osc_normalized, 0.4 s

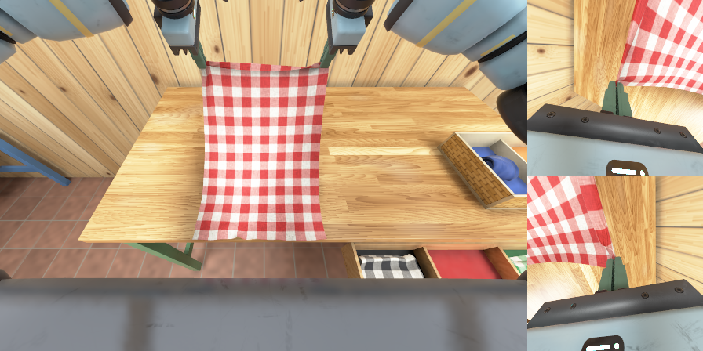R 675 -149 1061, 43 1 -90, 90 1 43, 2. L 671 152 1061, 43 0 -90, -90 -1 -43, 2. Base. Head 0 55. Camera 202 0 1250, 57 0 -82, 0 -100 0

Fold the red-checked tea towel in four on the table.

[0.015, -0.001, 0.003, 0.000, 0.000, 0.000, 1.00, 0.012, 0.002, -0.001, 0.000, 0.000, 0.000, 1.00, 0.000, 0.000, 0.000, 0.000, 0.000]
